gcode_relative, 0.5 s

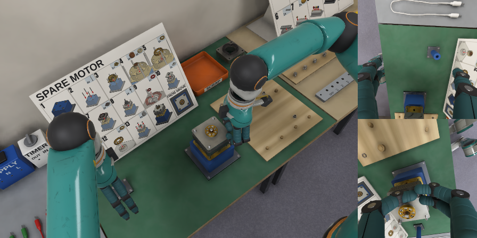R 481 -75 126, 9 5 -99, -87 50 -5, 0, tips 0 -9 129, 12 4 128, -12 10 131. L 596 225 172, 0 0 -100, 97 -25 0, 126, tips 0 76 146, 12 -74 147, -12 -74 147. Base. Camera 277 262 778, 44 -36 -82, -75 -65 -11

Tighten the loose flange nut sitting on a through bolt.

T1 G91 G1 X-2.6 Y6.2 Z-0.1 A2.3 B5.3 C-62.3 S0.2
T2 G91 G1 X0.0 Y0.0 Z0.0 A0.0 B0.0 C0.0 S125.8
